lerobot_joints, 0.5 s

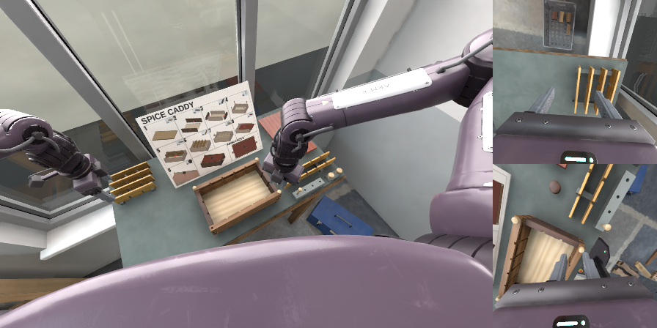R joints 105 39 -126 121 -62 -2 27, 377 -157 149, 0 0 -100, -64 -77 0, 30. L joints 102 70 -120 97 -71 1 46, 443 409 149, 0 0 -100, 94 34 0, 78. Torso joints 835. Base. Camera 124 -9 711, 52 -8 -85, -15 -99 0
{"right_j1.pos": 105.4, "right_j2.pos": 39.1, "right_j3.pos": -125.6, "right_j4.pos": 120.9, "right_j5.pos": -61.8, "right_j6.pos": -2.4, "right_j7.pos": 26.9, "right_grip.pos": 27, "left_j1.pos": 101.6, "left_j2.pos": 70.5, "left_j3.pos": -120.0, "left_j4.pos": 97.1, "left_j5.pos": -70.7, "left_j6.pos": 1.3, "left_j7.pos": 45.9, "left_grip.pos": 71, "t1.pos": 835.3, "forward.pos": 0.0, "left.pos": 0.0, "turn_left.pos": 0.0}

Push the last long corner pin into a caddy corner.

{"right_j1.pos": 99.7, "right_j2.pos": 59.1, "right_j3.pos": -123.9, "right_j4.pos": 122.2, "right_j5.pos": -65.6, "right_j6.pos": -8.9, "right_j7.pos": 9.1, "right_grip.pos": 27, "left_j1.pos": 101.5, "left_j2.pos": 70.3, "left_j3.pos": -120.0, "left_j4.pos": 96.8, "left_j5.pos": -70.7, "left_j6.pos": 1.5, "left_j7.pos": 45.8, "left_grip.pos": 71, "t1.pos": 834.6, "forward.pos": 0.0, "left.pos": 0.0, "turn_left.pos": 0.0}
